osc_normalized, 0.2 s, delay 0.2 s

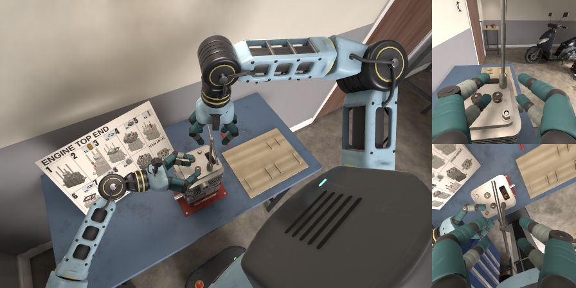R 393 -70 447, 0 0 -100, -49 -87 0, 46, tips 19 -32 131, 19 30 131, -19 30 131, -19 -29 131. L 401 -7 301, -14 -96 -26, -99 14 0, 40, tips 18 28 131, 19 -28 131, -19 -28 131, -19 28 131. Base. Camera 122 120 923, 43 -32 -84, -53 -85 6

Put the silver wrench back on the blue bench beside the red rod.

[0.000, -0.001, -0.059, 0.000, 0.002, 0.072, 0.60, 0.000, 0.102, -0.025, 0.000, -0.160, -0.044, 0.000, -0.159, -0.045, 0.000, 0.160, -0.044, 0.000, 0.000, 0.000, 0.000, 0.000, 0.000, 0.28, 0.000, 0.000, 0.000, 0.000, 0.000, 0.000, 0.000, 0.000, 0.000, 0.000, 0.000, 0.000, 0.000, 0.000, 0.000]
